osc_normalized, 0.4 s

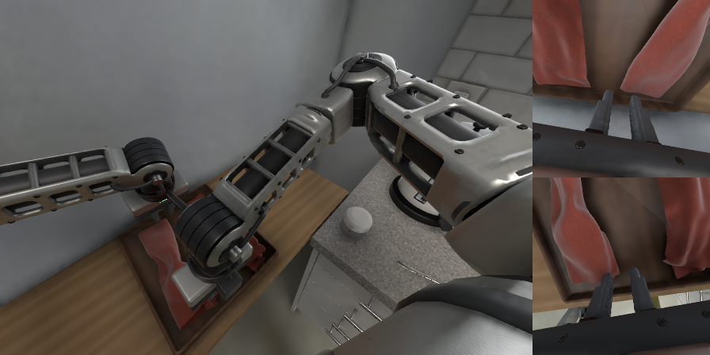R 261 10 43, 7 13 -99, 39 -91 -9, 23. L 473 99 45, 28 22 -94, -40 91 10, 23. Base. Head -22 45. Camera 115 -30 449, 66 -27 -71, -37 -93 0

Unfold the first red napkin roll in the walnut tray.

[0.007, -0.002, -0.088, 0.000, 0.000, 0.000, 0.57, 0.003, 0.002, -0.088, 0.000, 0.000, 0.000, 0.58, 0.000, 0.000, 0.000, 0.000, 0.000]
